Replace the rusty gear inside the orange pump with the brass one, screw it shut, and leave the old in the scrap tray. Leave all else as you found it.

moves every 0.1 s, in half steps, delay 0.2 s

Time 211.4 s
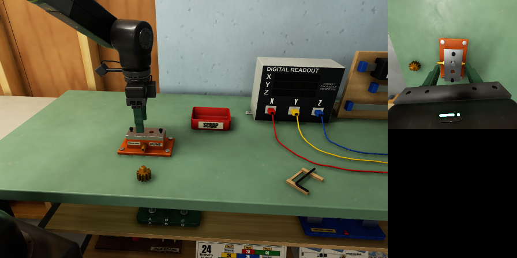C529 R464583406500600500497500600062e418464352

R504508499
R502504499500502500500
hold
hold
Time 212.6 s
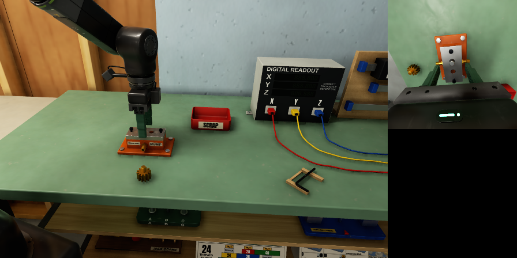C529 R466588406500600500506500600062e421465355

R499510498
R502506499
R502504499
hold
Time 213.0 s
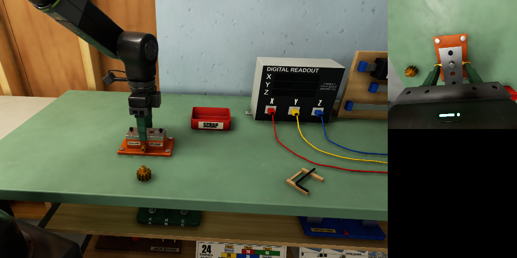C529 R466590406500600500506500600062e422466357

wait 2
R497500500500498500460
R496500498500498500460
R498500497502500499460
hold
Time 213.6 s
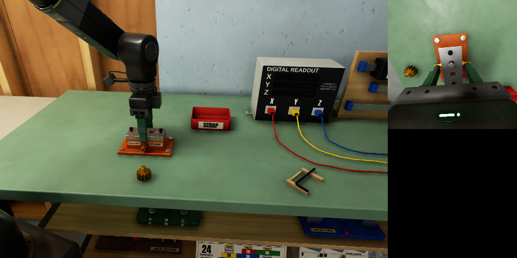C529 R466591406500600500506500600062e422467357

R499500498500500500490
R500500500500500500490
R500500500500500500490
hold
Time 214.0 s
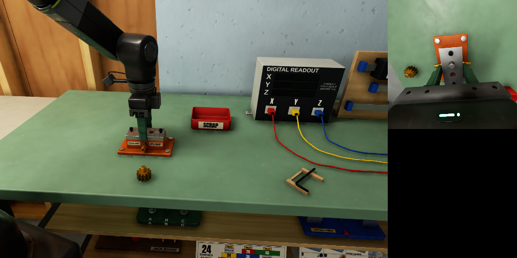C529 R466591406500600500506500600049e422466357

hold
R499498498
R499496498
R499492498
R499488498
